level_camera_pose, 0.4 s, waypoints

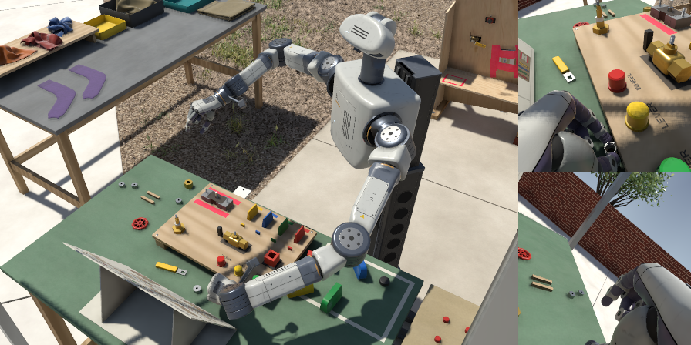R -263 1006 1419, -43 87 -24, -76 -50 -43, 28, tips 15 17 125, 15 77 126, 6 43 74, -10 40 66, -21 40 59. L -107 1152 818, 28 87 41, 83 0 -56, 3, tips 15 -34 124, 16 -60 125, 6 -44 72, -10 -40 64, -21 -39 58. Base. Camera 2013, -2 65 76, 100 3 0
R434752605457587476424450457028t500500500i500500500m500500500r500500500l500500500 L473788455528587541583500444003t500500500i500500500m500500500r500500500l500500500 B500500500

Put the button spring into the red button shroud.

Rm500500499r500500499l499500500 L472781453528587541583500444000t501494498i501504499m500500496r500500497l500499497
